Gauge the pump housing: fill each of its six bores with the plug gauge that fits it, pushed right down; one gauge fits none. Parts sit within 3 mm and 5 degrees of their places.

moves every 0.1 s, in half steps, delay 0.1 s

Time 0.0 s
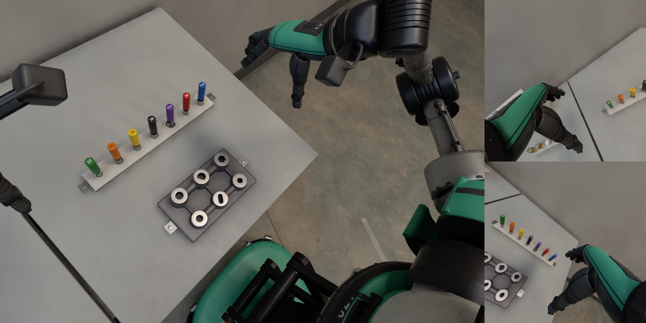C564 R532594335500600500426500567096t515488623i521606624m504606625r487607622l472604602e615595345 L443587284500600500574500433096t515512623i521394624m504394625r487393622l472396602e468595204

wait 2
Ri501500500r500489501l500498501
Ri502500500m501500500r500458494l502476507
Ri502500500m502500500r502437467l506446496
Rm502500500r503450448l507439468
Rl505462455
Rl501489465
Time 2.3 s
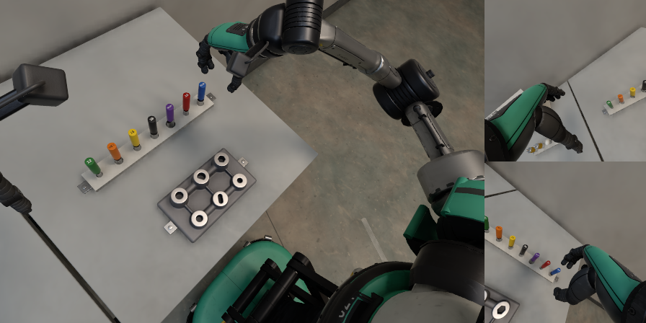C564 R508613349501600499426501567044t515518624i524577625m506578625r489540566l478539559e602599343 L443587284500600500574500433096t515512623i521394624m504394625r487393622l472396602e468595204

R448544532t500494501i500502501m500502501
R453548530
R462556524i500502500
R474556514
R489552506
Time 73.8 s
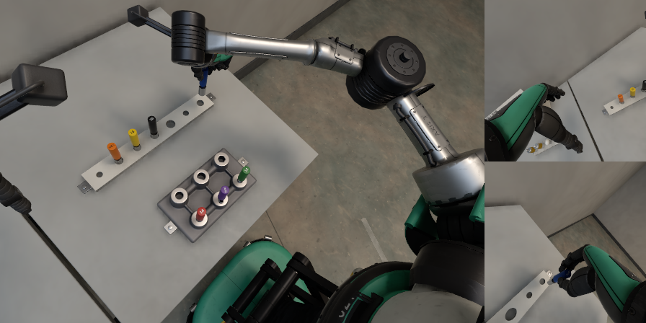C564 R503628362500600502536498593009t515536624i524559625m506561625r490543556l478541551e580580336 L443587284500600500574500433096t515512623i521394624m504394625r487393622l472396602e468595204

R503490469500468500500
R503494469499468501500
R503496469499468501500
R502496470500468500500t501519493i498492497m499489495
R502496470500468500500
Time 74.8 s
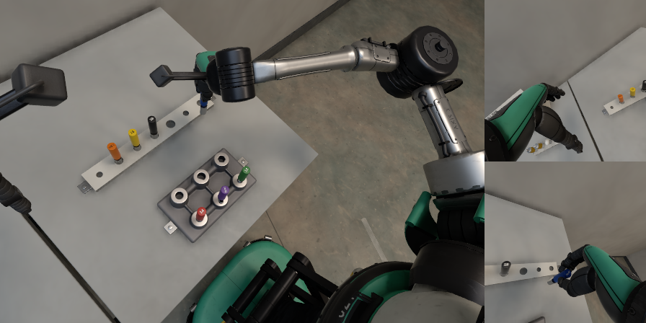C564 R505625345499600501477498597008t515537624i524558625m505561625r490543556l478541551e595579342 L443587284500600500574500433096t515512623i521394624m504394625r487393622l472396602e468595204

R503496472500468500500t500517493i498493497
R503498472499468501500
R502500470499468501500
R502500470500468500500t501519493i498492497m501488495
R502498470500468500500t501520492i498491497m501487494
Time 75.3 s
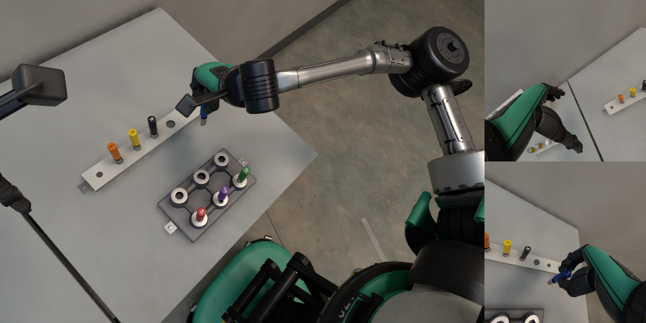C564 R505625338498600501449498586008t515536623i523559624m505561625r490543556l478541551e601579343 L443587284500600500574500433096t515512623i521394624m504394625r487393622l472396602e468595204

R502498470500468500500
R502500470500468500500
R504500470499468501500m499488494
R504498470497468500500i498492497
R503498469499468499500
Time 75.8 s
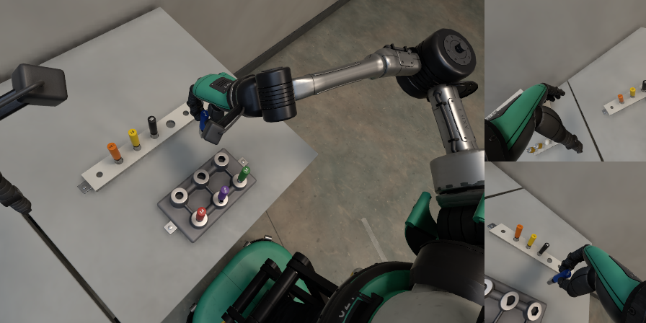C564 R506625330498600501427498569008t515536624i523559625m507561625r490543556l478541551e605580344 L443587284500600500574500433096t515512623i521394624m504394625r487393622l472396602e468595204

R500498469500468500500t501519493
R502498470499468501500
R502498470499468501500
R502498470499468501500
R502498470500468500500
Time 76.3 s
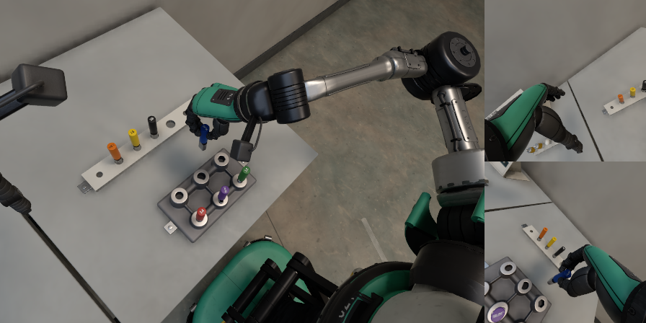C564 R506625322498600499410498544009t515536624i523559625m506561625r490543556l478541551e609581344 L443587284500600500574500433096t515512623i521394624m504394625r487393622l472396602e468595204

R502498470500468500500
R502498470500468500500
R502498470499468501500
R502500470497468500500
R502502470499470499500
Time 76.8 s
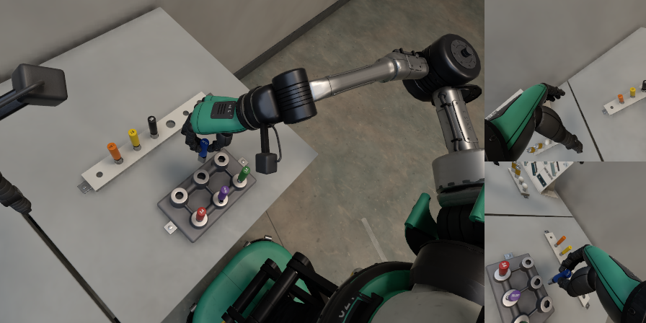C564 R507625313498600498401498512009t515536624i523559625m506561625r490543556l478541551e611583345 L443587284500600500574500433096t515512623i521394624m504394625r487393622l472396602e468595204

R502506473500474500500
R503510477500476500500
R503514486499482501500
R503520492499490501500
R503522497t500518493i499492497m500488495
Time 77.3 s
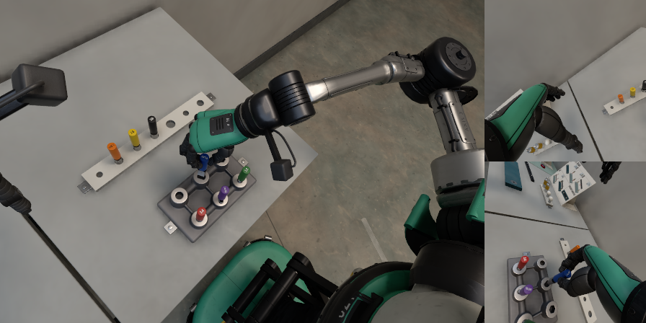C564 R507628308498600497400498491009t515536624i523559625m506561625r490543556l478541551e610585345 L443587284500600500574500433096t515512623i521394624m504394625r487393622l472396602e468595204

R500518500
R500510500
hold
R500500500
hold
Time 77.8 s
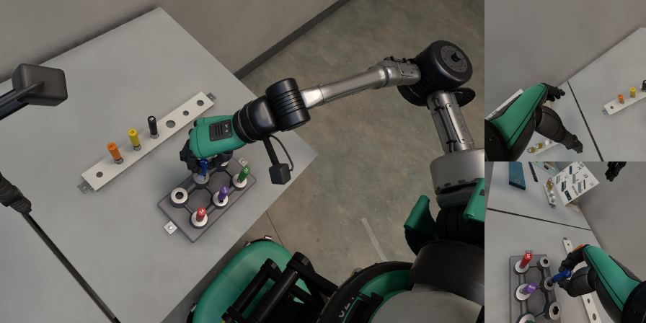C564 R507631307498600497401498490009t515536624i524558624m506561625r490543556l478541551e611587345 L443587284500600500574500433096t515512623i521394624m504394625r487393622l472396602e468595204

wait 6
R501500501i498494497
R503502503503502500500
R504502504
R504502504503502500500t501519493i499492498m499487494
Rt501520492
Rt501521491i498491497
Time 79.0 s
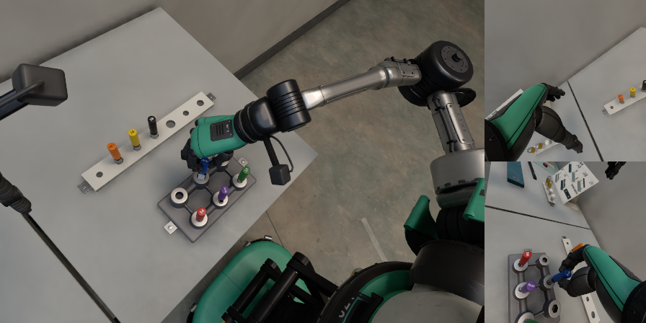C564 R508632308498600499400498491009t515536624i523559624m506561625r490543556l478541551e611587345 L443587284500600500574500433096t515512623i521394624m504394625r487393622l472396602e468595204

Rt501520492i498492497
Rt501519492
Rt501518493
R500498500
Ri499493497
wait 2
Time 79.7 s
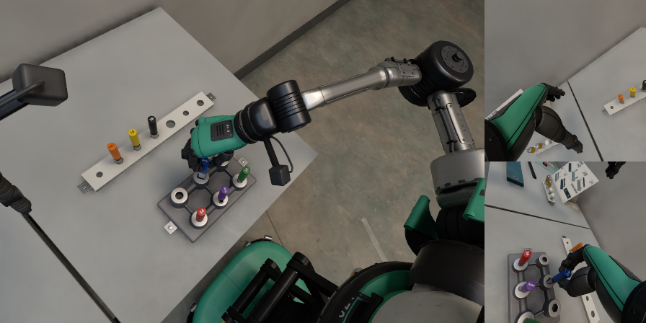C564 R508632309498600499400498492008t515536624i524558624m506561625r490543556l478541551e611587345 L443587284500600500574500433096t515512623i521394624m504394625r487393622l472396602e468595204

R499498499
R497500500500498500500
R497500500
R499500499500498500500
hold
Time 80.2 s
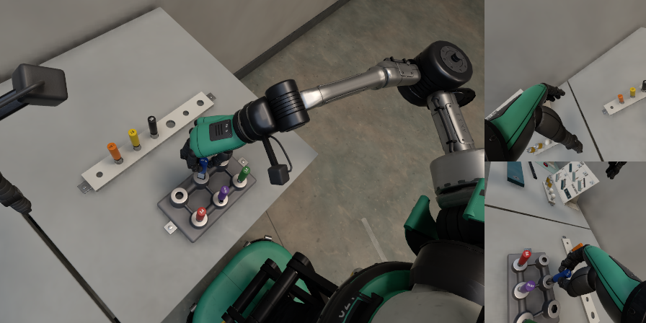C564 R507632308498600499400498491008t515536624i524558624m506561625r490543556l478541551e611587345 L443587284500600500574500433096t515512623i521394624m504394625r487393622l472396602e468595204

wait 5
R500498500
hold
hold
hold
R501500499500498500500
R501502501
R501502501
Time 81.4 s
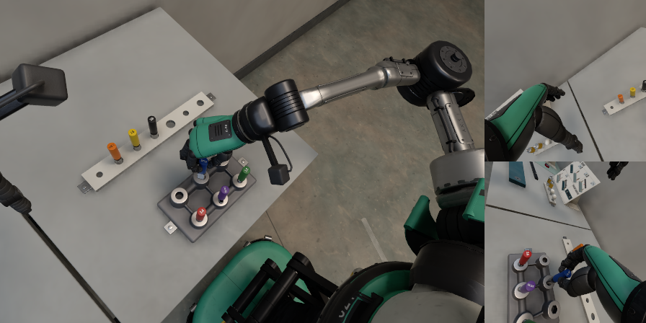C564 R507632308498600499401498489008t515536624i524558624m506561625r490543556l478541551e611587345 L443587284500600500574500433096t515512623i521394624m504394625r487393622l472396602e468595204

hold
R500500500
R500500500
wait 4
R501500499
hold
Re500492500
R501500499i498493498m500486493
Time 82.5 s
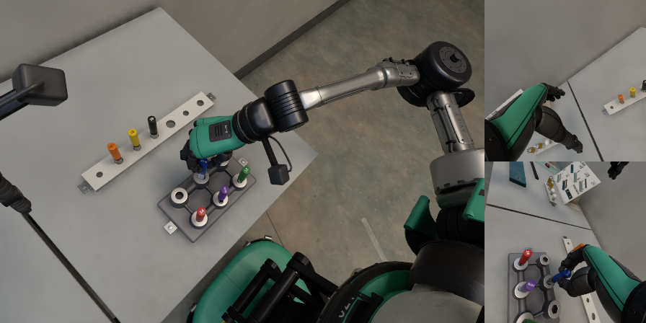C564 R507633308498600499401498489008t515536624i524558624m506561625r490543556l478541551e611586345 L443587284500600500574500433096t515512623i521394624m504394625r487393622l472396602e468595204

R501502499
hold
R501500501
hold
hold
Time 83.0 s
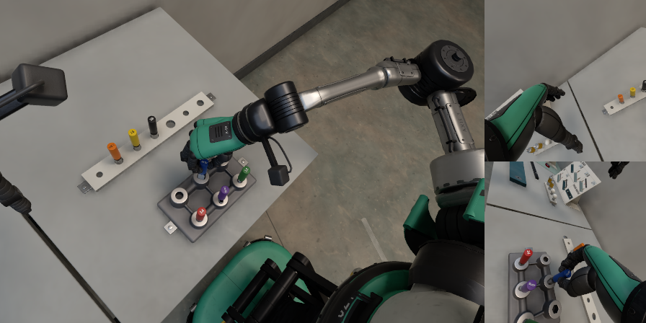C564 R508633308498600499401498489008t515536624i524558625m507561625r490543556l478541551e611586345 L443587284500600500574500433096t515512623i521394624m504394625r487393622l472396602e468595204

hold
Rt500517493m499487493
hold
hold
R500502500t500519493
R499506499t501520492i498493497
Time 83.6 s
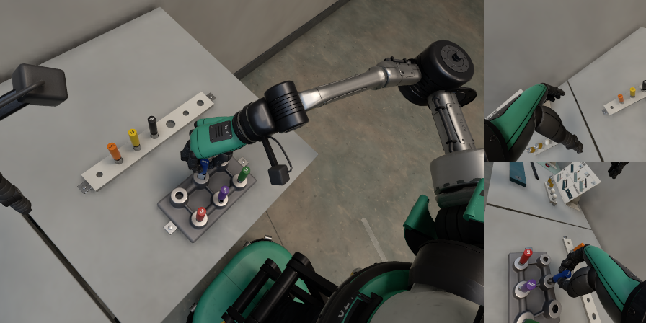C564 R508633309498600499401498489008t515536624i524558625m506561625r490543556l478541551e611586345 L443587284500600500574500433096t515512623i521394624m504394625r487393622l472396602e468595204

R499510499
R500510497
R501510499t501521492i498492497m500486493
R501510499t501522491
R500508500
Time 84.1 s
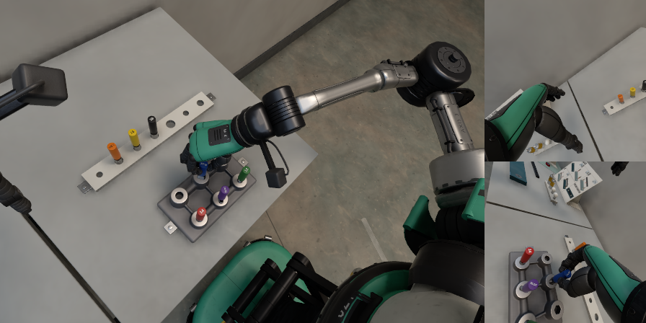C564 R507636308498600499401498489009t515536624i523558624m507561625r490543556l478541551e611588345 L443587284500600500574500433096t515512623i521394624m504394625r487393622l472396602e468595204

R500506500
R501504501
R503502500
hold
hold
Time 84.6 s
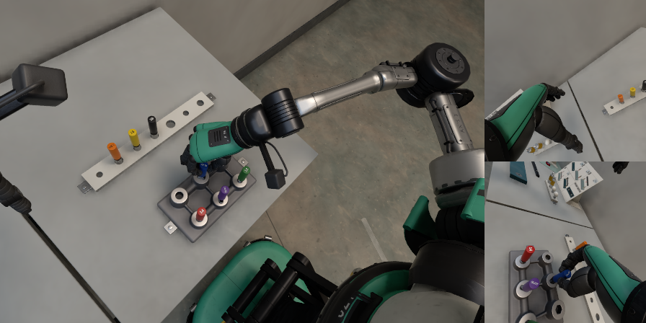C564 R508637308498600499401498489009t515536624i523558624m507561625r490543556l478541551e611588345 L443587284500600500574500433096t515512623i521394624m504394625r487393622l472396602e468595204

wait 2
R500502500t501516494i499494498m499490495
Rt500506498i500498499m500496498
Rt500499500i500501500m500501500
Rt500499500i500501500
Rt500498500i499502500m500502500
Rt500498500i500502500m500502500
Rt500493500i500506500m500506500r500499501l500499501
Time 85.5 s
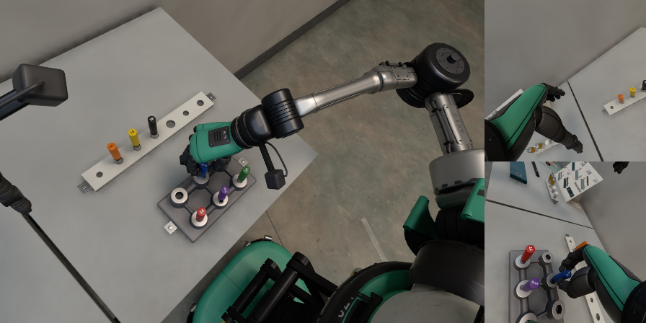C564 R508638308498600499401498489013t515533624i523560625m507563625r490543556l478541551e611588345 L443587284500600500574500433096t515512623i521394624m504394625r487393622l472396602e468595204

Rt500488500i500512500m500511500r500497503l501497503
Ri500510501m500508501r500498506l501498505
hold
Rr500500503
Rt500499501r500500502l500500502
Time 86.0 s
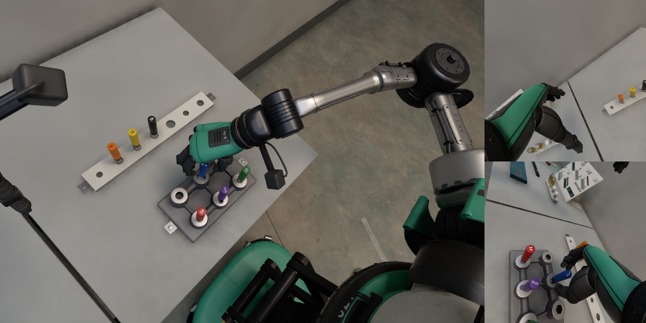C564 R508638308498600499401498489037t515521624i523573625m507573626r490540562l479539556e611588345 L443587284500600500574500433096t515512623i521394624m504394625r487393622l472396602e468595204

R500498500r500500502
R500494500r500500502l500500502
R500488500r500500502
R500480500r500500502l501500502
R501474501r500500502
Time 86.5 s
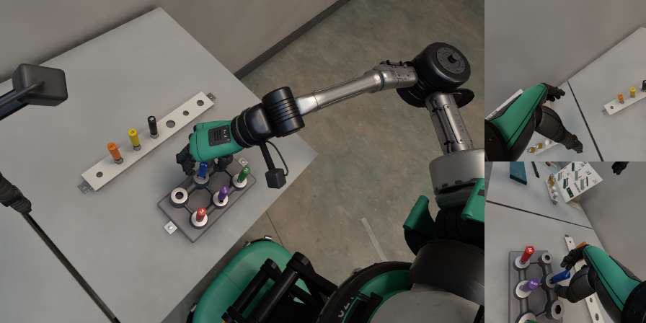C564 R507635308498600499401498489037t515520625i523573625m507573626r490540565l478539558e611587345 L443587284500600500574500433096t515512623i521394624m504394625r487393622l472396602e468595204

R500470500
R499466499
R500464500
R501464499
R501476499
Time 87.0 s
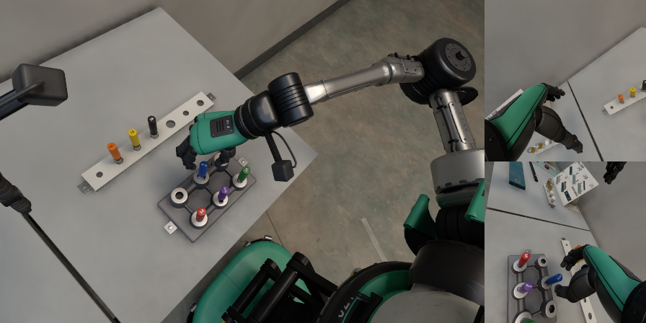C564 R507627308498600499401498489037t515520625i523573625m507573626r490540566l479539559e611585345 L443587284500600500574500433096t515512623i521394624m504394625r487393622l472396602e468595204

hold
hold
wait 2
R494500503500502500500
R489500506500506500500
R480500508500510500500
